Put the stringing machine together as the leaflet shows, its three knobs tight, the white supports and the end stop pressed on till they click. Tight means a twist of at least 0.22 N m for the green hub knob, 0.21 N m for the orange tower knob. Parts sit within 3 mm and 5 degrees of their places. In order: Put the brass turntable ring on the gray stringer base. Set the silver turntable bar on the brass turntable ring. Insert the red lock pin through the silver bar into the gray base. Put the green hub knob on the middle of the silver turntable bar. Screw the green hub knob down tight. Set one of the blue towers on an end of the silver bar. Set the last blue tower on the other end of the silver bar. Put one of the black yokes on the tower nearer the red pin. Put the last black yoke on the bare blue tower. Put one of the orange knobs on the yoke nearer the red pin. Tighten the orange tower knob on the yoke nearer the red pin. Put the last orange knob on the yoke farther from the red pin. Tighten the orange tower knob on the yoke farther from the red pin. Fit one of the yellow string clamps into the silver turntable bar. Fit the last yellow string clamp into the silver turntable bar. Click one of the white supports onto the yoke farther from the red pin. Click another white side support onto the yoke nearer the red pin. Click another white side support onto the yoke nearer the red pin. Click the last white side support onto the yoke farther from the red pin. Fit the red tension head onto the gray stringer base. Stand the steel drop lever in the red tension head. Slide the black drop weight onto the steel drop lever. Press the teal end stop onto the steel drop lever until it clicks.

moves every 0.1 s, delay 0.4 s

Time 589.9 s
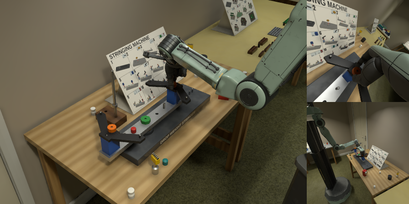C536 R521683528499600501538500592014t517532648i523576650m508554576r486552567e578633439

R500500500500502500500
R499500500500503500500
R498500501500504500500
R499500501500505500500
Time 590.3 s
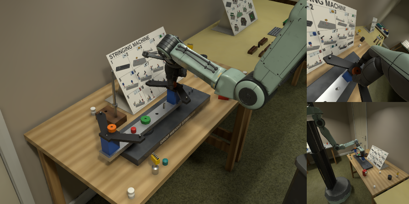C536 R522683528500600501541499591014t518532648i521576650m508554576r486552567e577633440

R499500500500506500500
R499500500500506500500
R500500500500504500500
R500500500500503500500
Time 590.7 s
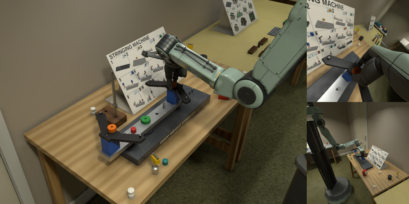C536 R521683528500600501545499589013t521532648i521576650m508554576r486552567e576632440

hold
R500500500500502500500
R500500500500503500500
R500500500499503500500
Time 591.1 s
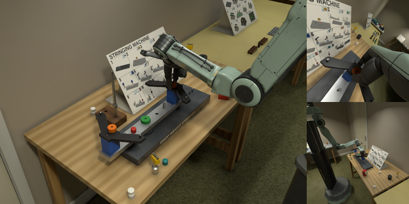C536 R521683528500600501551499586013t520533648i521576650m508554576r486552567e574632442

hold
R500500500500502500500
R500500500500503500500
R500500500500503500500
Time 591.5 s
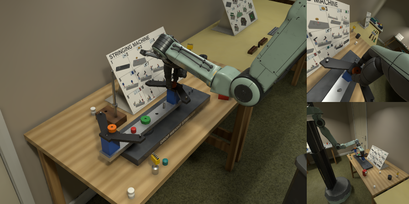C536 R521683528500600501553499585013t520533648i521576650m508554576r486552567e574631442

R500500500500503500500
hold
R500500500500502500500
R500500500500503500500
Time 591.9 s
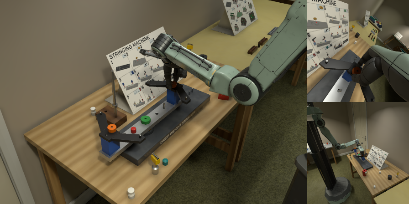C536 R521683528500600501555500583013t520533648i521576650m508554576r486552567e573631443

R500500500500503500500
hold
R500500500500502500500
R500500500500503500500
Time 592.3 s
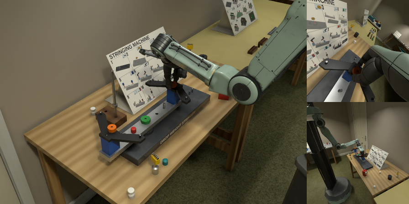C536 R521683528500600501558499582013t520533648i521576650m508554576r486552567e572631443

R500500500500503500500
R500500500500503500500
R500499500499503500500
hold
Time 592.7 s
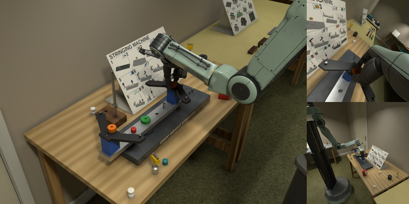C536 R521683528500600501560499580013t519533648i521576650m508554576r486552567e572630444

R500500500500502500500
R500499500500503500500
R500499500500505500500t510528491
R500499501500505500500
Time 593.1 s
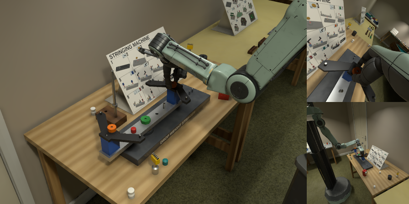C536 R521683528500600500562500578013t519533648i521576650m508554576r486552567e571630444

R500499501500504500500
R500499500500504500500
hold
R500500501500502500500
